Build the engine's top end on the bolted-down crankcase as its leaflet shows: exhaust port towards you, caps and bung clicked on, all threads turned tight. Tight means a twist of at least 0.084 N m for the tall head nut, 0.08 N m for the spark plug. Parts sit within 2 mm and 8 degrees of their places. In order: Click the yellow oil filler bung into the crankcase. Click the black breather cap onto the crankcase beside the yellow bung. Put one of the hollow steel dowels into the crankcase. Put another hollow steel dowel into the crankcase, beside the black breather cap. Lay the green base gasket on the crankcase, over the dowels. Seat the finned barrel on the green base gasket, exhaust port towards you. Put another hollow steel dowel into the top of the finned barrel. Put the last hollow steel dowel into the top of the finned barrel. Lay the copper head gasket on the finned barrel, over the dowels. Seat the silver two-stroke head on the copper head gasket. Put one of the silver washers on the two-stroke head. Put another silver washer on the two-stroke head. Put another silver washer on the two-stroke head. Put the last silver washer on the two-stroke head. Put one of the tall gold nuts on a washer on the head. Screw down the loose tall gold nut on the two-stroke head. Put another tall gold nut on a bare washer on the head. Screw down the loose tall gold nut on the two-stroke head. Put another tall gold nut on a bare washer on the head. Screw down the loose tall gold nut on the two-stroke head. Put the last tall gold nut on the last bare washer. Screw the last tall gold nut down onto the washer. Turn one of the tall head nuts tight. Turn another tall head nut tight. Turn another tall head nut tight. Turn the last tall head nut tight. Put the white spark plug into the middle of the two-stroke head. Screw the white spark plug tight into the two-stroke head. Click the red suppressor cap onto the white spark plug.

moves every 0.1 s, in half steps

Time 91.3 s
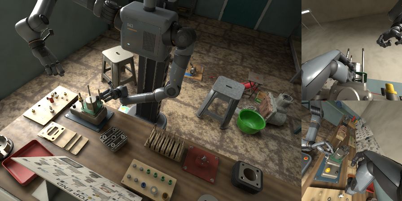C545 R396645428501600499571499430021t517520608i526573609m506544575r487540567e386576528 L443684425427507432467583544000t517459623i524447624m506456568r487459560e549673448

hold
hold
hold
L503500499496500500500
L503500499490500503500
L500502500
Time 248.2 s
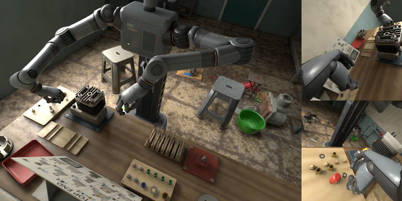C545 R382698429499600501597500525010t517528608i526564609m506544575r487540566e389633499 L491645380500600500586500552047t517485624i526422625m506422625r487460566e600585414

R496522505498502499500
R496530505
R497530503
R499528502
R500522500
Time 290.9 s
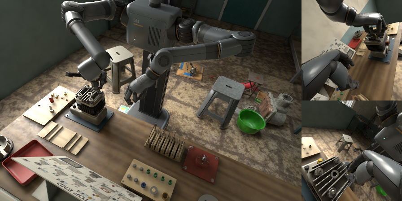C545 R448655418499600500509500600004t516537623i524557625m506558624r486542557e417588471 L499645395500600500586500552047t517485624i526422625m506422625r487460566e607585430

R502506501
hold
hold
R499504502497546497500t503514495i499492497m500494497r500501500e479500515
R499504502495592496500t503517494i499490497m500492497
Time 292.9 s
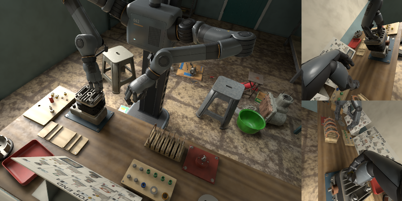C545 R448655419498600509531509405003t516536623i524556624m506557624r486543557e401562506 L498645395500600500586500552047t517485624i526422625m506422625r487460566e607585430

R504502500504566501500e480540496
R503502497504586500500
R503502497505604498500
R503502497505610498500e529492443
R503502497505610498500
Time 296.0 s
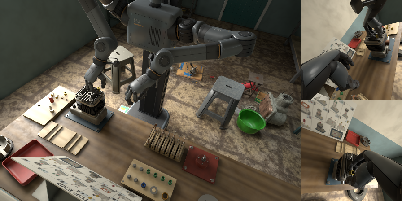C545 R449656419516598515431522431023t517526623i525565624m506566624r487540563e422548490 L499645395500600500586500552047t517485624i526422625m506422625r487460566e607585430

R500500500499384497500r500499504e406554553
R502498501498384499500e431544548
R504498501498394499500r500500502
R502498501498406499500
R499498502499412497500
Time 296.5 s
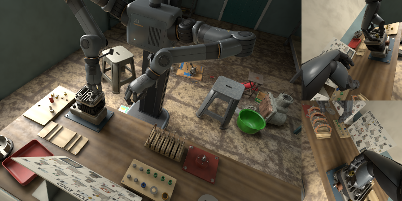C545 R449656419496598520520521404022t516527623i525566624m506566624r487540567e406558500 L499645396500600500586500552047t517485624i526422625m506422625r487460566e607585430

R499500502499414497500e471538508
R497500501498416499500e459564505
R495502502500414500500
R497500503500410500500
R501500503500404500500
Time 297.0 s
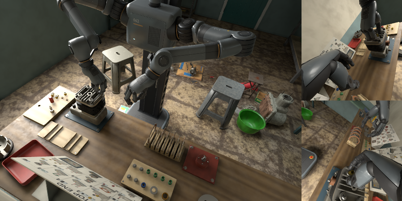C545 R447656420483598510584520449022t516527623i525566624m506566624r487540567e399571500 L498645395500600500586500552047t517485624i526422625m506422625r487460566e607585430

R501500503500394500500
R499500502500388500500e513538451
R497500501500384500500
R497500501502382501500e527530444
R497502501501382503500
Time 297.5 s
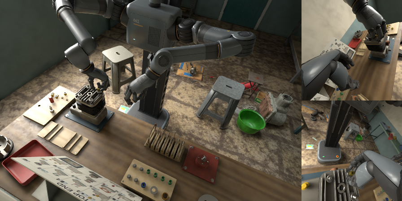C545 R447656419484598489585520549022t516527623i525566624m506566624r487540567e402582488 L498645395500600500586500552047t517485624i526422625m506422625r487460566e607585430

R497500501499382502500e532514452
R496500500499382502500
R496500499499382502500e529504466
R496500499499382502500
R497500497499394504500e518496481
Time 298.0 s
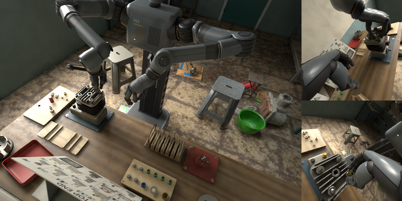C545 R447656419504598479496521598022t516527623i525566624m506566624r487540567e408585479 L499645395500600500586500552047t517485624i526422625m506422625r487460566e607585430

R499500497500436504500
hold
hold
hold
hold
R501496498497500501500t500502501i500498501m500498501
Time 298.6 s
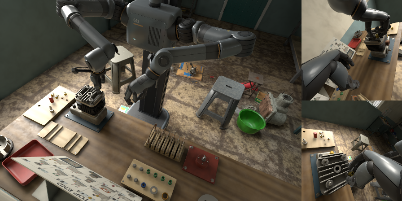C545 R447656419506598480478521595022t516527623i525566624m506566624r487540567e410584478 L499645395500600500586500552047t517485624i526422625m506422625r487460566e607585430

R501494496497498501500t500504501i500497501m500496501
R501494498i500496500m500496500
R500498500500508500500t500506500i499493500m500494500
R499500502500550500500t500506500i499494500m500494500
R501500503500592500500t500506500i499494500m500499500e489502511
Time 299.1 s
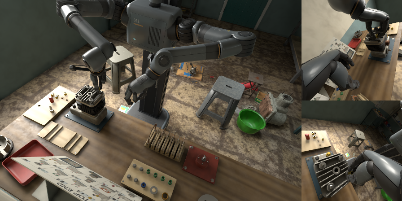C545 R447655419500598478502522598008t516534624i525558625m506560626r487540567e409584478 L499645395500600500586500552047t517485624i526422625m506422625r487460566e607585430

R502500501500612500500t500506499i499493499m500501499
R503500499500616500500t501504499i500497499m500496499e479492526
R503500499498616499500t502511496i500494497m500491497r500500498
R503500499498616499500t503517493i499490496m500487495r500500497e470484544
R501500498499618497500t503519492i499489495
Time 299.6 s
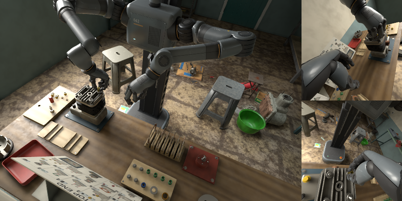C545 R447656419482598488582522553005t517537623i524557625m506560625r487540565e403582486 L499645396500600500586500552047t517485624i526422625m506422625r487460566e607585430

R501498496499618497500i499489496m500488495r500500497e473474552 L500500500
R501498496498616499500t502518493r500500497
R500498496498614499500r500500497e487460549
R500498496498608499500r500500497
R500498496500600500500e507448531
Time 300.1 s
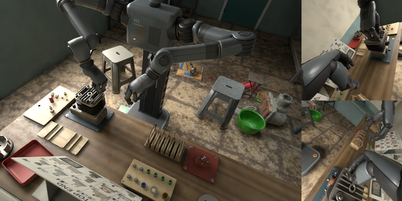C545 R448655419483598511581520444004t517537623i524557625m506559625r487540560e398573499 L499645396500600500586500552047t517485624i526422625m506422625r487460566e607585430

R498498495500592500500r500501497
R497498497500588500500e518454514
R497498497500586500500
R497498497500590500500r500501498e501496503
R497498497500594500500
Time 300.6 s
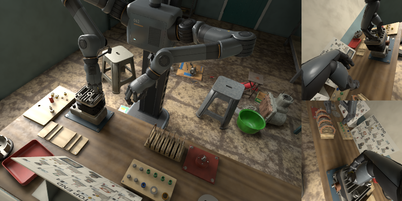C545 R448655419498598520512520403004t517537623i524557625m506558625r487542557e401564502 L499645395500600500586500552047t517485624i526422625m506422625r487460566e607585430

R497498497500602500500
R497498497500610500500
R497498497500616500500e528492457
R496498499500616500500
R496498499500618500500e543488446
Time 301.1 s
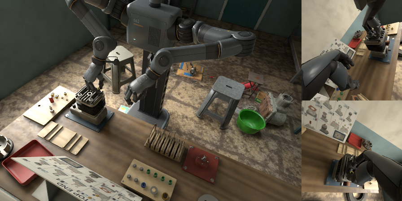C545 R448655418517598511422521441004t517536623i524556625m506558625r487542556e406564493 L499645396500600500586500552047t517485624i526422625m506422625r487460566e607585430

R496498499500618500500
R498498499500618500500e543498451
R498498499501618498500
R498498499501604498500
R500498500500576500500e527496476
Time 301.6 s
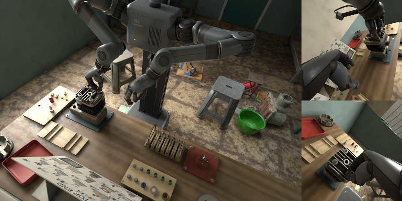C545 R448656418520598493407522531004t517536623i524556625m506558625r487542556e416564481 L499645396500600500586500552047t517485624i526422625m506422625r487460566e607585430

R502500501501556498500e563452482
R502500501501550498500e609416485
R500500500498550499500e626422488
R501498498498536499500e591454493
R499498497498516499500
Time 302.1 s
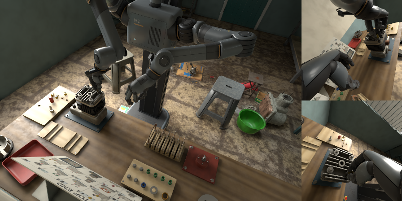C545 R448655418515598484431522569004t517536623i524556625m506558625r487542556e440549477 L499645395500600500586500552047t517485624i526422625m506422625r487460566e607585430

hold
R499498497
Rt501518494i499491497m500490495r500501500
R498500499t500509498i500496499m500495498
R496502500500500500500t500499500i500500499m500499500r500499500
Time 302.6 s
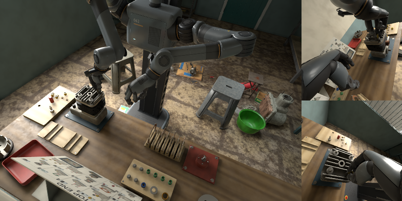C545 R448655418515598484432522570005t516536624i524556625m506558625r486543556e441549477 L499645396500600500586500552047t517485624i526422625m506422625r487460566e607585430

R494502500500470500500i500501500m500501500r500499500
R494502498500422500500t500499499i500502500m500502500e496482520
R496502499500392500500t501499499i500503500m500503499
R500500500501384498500t501498500i500504500m500504500
R504500501501384498500t500495500i501508500m500506500r500499504e470478538
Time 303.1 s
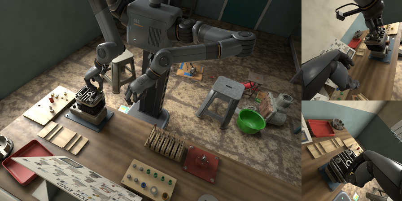C545 R448655418522598500402521497014t518531624i525560624m506562625r487542556e438545482 L499645395500600500586500552047t517485624i526422625m506422625r487460566e607585430

R506502502501382498500t499495500r500499505e430502541
R507502503501382498500t499496499r500499505e380540547
R506502502501380498500t500499500r500499506e371560554
R502500501499380497500t500501500r500500505e394560555
R502500501499382497500r500500504
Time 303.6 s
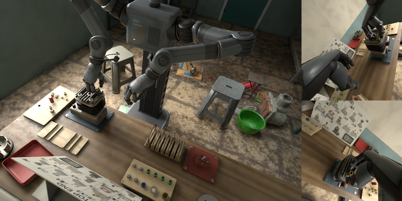C545 R448656419509598519459521411022t517527624i525566625m506566625r487540565e413554495 L498645395500600500586500551047t517485624i526422625m506422625r487460566e607585430

R504498501499390497500m500499499
R505498504501400498500
R504500501500408500500
R500500500498414499500e473532509
R499500502501418498500e458562509
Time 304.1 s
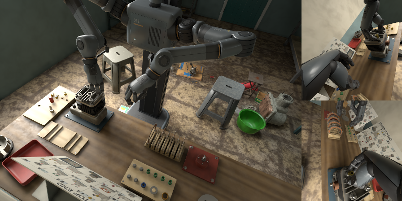C545 R448655419490598518544520412021t517528623i525566625m506565624r487540566e404560501 L499645395500600500586500552047t517485624i526422625m506422625r487460566e607585430

R495500502501416498500
R495502502501412498500
R499500502500408500500
R501500503502400501500
R499500504502388501500
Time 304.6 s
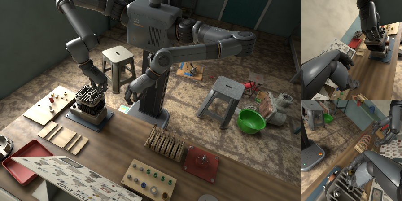C545 R447656419480598506592521467021t517528623i525566625m506565624r487540566e399574497 L499645396500600500586500552047t517485624i526422625m506422625r487460566e607585430

R497500503502382501500e516536448
R497500501502382501500
R499500502502384501500e528524446
R499500502502382501500
R496500500502382501500e532510457
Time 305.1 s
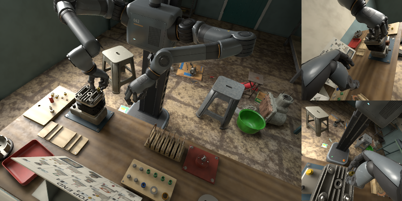C545 R447656419488598483562521576021t517528623i525566625m506565624r487540566e404583484 L499645395500600500586500552047t517485624i526422625m506422625r487460566e607585430

R496500499501384503500
R496500499499384502500e524502473
R498500499499386502500
R499498497501420503500
R501500498501466503500
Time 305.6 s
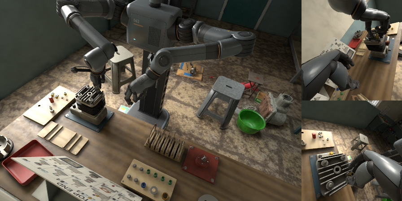C545 R447656419506598480478521595021t517528623i525566625m506565624r487540566e409584478 L499645396500600500586500552047t517485624i526422625m506422625r487460566e607585430

hold
hold
R501498498498500499500t500501500i500499500
R503496497t500505500i500495500m500496500
hold
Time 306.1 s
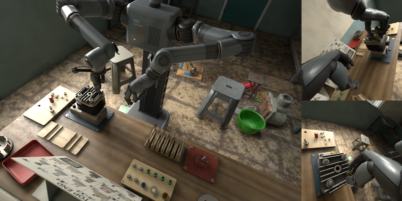C545 R447656418506598479477521595017t517530624i525564625m506564624r487540566e410584478 L499645396500600500586500552047t517485624i526422625m506422625r487460566e607585430

R503500499498508499500t500505500i500495500m500496500e503492499
R502500501498548499500t500504500i500495500m500495500e499492504
R501500503500592500500t500504500i500495500m500501500
R500500500500612500500t500504500i499494500m500501500e483504517
R500502500500618500500t500504500i500500499m500501500e476496527
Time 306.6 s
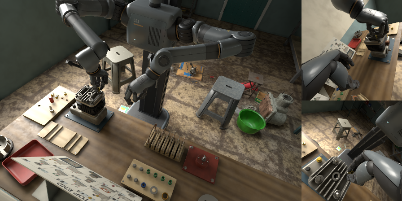C545 R447656419491598480542522588008t517536624i524558625m506563625r487540566e408583480 L498645396500600500586500552047t517485624i526422625m506422625r487460566e607585430

R504500501501618498500t500502499i500497499m500497499
R504500500499616497500t501509497i500494498m500493498r500500498e470486542
R505500498498616499500t502515494i499490497m500490496r500500497
R504498495498618499500t502517493i499490496m500490496e472474554
R503498493499616497500m500489496r500500497
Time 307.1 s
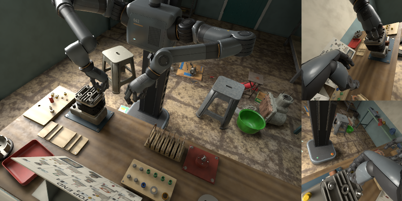C545 R447656420479598499598521501003t518539623i524554624m506562625r487540564e400579491 L498645396500600500586500551047t517485624i526422625m506422625r487460566e607585430

R501498492498614499500t501516494r500500497e487458549
R499498491498608499500e496454542
R499498491498598499500i499493498r500500497e510446530
R497498490497592501500e518444520
R495498491499588502500e519452512
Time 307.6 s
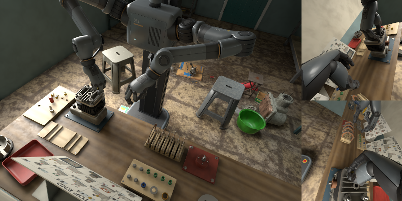C545 R448656420488598516558520421003t517538623i524554624m506561625r487540559e401567501 L499645396500600500586500552047t517485624i526422625m506422625r487460566e607585430

R495498491499588502500t501517493r500501498e515466506
R495498491499590502500e496502505
R494498493499594502500e480536501
R494498493498600499500m500490495r500501499e490530487
R491498494498610499500e512506470
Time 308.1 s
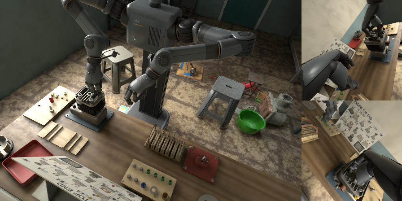C545 R449656419507598519475520405003t517538623i524553624m506561625r487542557e400568501 L499645396500600500586500552047t517485624i526422625m506422625r487460566e607585430

R493498495499616502500e527494455
R493498497501618503500e534492447
R492498499502618501500e539492445
R492498499502618501500e543494446
R493498501502616501500e542498450
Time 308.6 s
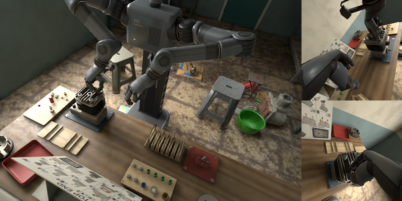C545 R449656418522597503404522481002t517538623i524552624m506561625r487542557e409566487 L499645395500600500586500552047t517485624i526422625m506422625r487460566e607585430

R494498504502616501500e543492457
R496498505502604501500i500496498r500501499
R499498504502578501500e538484474
R502500505502558501500e585430480
R500500506500554500500e629402485
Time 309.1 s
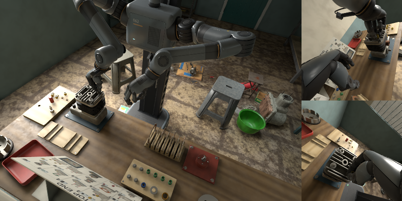C545 R448656417519597488417522551002t517538623i524552623m506561625r486543556e423559478 L498645395500600500586500552047t517485624i526422625m506422625r487460566e607585430

R500498504499550502500e627424490
R501496503499530502500e578464494
hold
R499498504t501516494m500487494
Rt501513496i500497499m500489495
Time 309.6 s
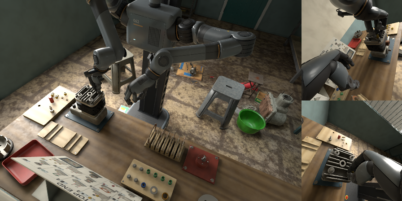C545 R448656417516597484432523569002t517539622i524553623m506562625r486543556e441549477 L498645395500600500586500552047t517485624i526422625m506422625r487460566e607585430

Rt501511496m500491496
R498500506500500500500t500504499i500499500m500497499
R495502507500492500500t500500499i500501500m500501500
R494502504502452501500t500499499i500502500m500502500
R497500503502408501500t500500499i500503500m500503500e493478523
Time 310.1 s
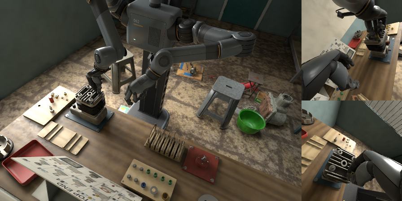C545 R448656417517598486422522559006t516535623i524553623m506562625r486543556e440549478 L499645395500600500586500552047t517485624i526422625m506422625r487460566e607585430

R499500504500386500500t500500499i500504500m500503500
R501500503500380500500t500496500i501508500m500506500r500499502
R503500503503380499500t499495500i501509501m500503500r500499505
R503502503501380498500t499495500i501508501m500501500r500499505e407516545
R506502502499380497500m500498500r500499505e370550551
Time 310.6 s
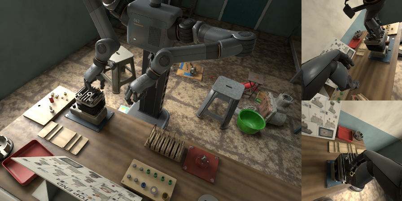C545 R449656418519598511417522449021t517528623i525564624m506567625r487542561e428546487 L499645396500600500586500552047t517485624i526422625m506422625r487460566e607585430

R504500501499382497500t500499500r500499505e382558554
R502500501498380499500r500499505e405556555
R504500501498382499500
R505498504500392500500
R503498503500402500500
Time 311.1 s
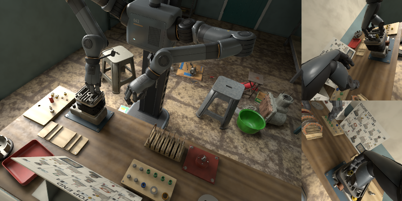C545 R448656419499598521503521402021t517528623i525565624m506566625r487540566e407557499 L499645396500600500586500552047t517485624i526422625m506422625r487460566e607585430

R502500501498408499500
R500500500499414497500e468540509
R497500501500416500500e457568506
R497502503500414500500
R497500503500410500500
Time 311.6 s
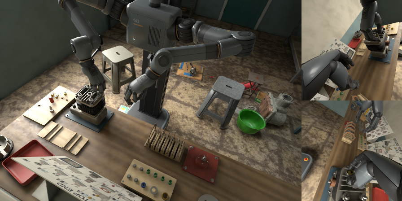C545 R447656419484598512574520435021t517528623i525565624m506566625r487541566e400568501 L498645396500600500586500552047t517485624i526422625m506422625r487460566e607585430

R499500502502404501500
R501500503502396501500
R499500504502386501500e513536451
R497500503502382501500
R497500501502382501500e526528446
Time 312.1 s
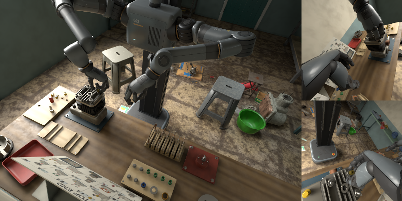C545 R446656419480598493593521529021t517528623i525565624m506566625r487541566e400579491 L499645395500600500586500552047t517485624i526422625m506422625r487460566e607585430

R497502501502382501500
R497500501502382501500e532516452
R496500500501382503500
R496500499499382502500e529502466
R497500497499384502500
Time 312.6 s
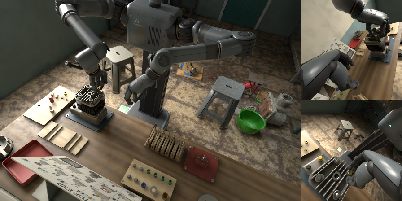C545 R446656419496598479526521594021t517528623i525565624m506566625r487541566e408584480 L499645395500600500586500552047t517485624i526422625m506422625r487460566e607585430

R499500497499394504500e517496483
R498500499500436504500
hold
hold
R500500500500500500500
hold
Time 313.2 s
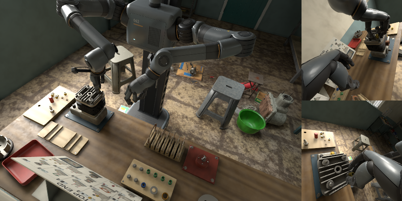C545 R447656419506598480477521595021t517528623i525565624m506566625r487541566e410583478 L499645395500600500586500552047t517485624i526422625m506422625r487460566e607585430

Rt500502500i500497500m500496500
R505496498498500499500t500504500i500496500m500495500
R508492497498498499500i500496500m500495500
Rt500503501i500495500m500495500
R501498498500512500500t500503501i500495500m500494500
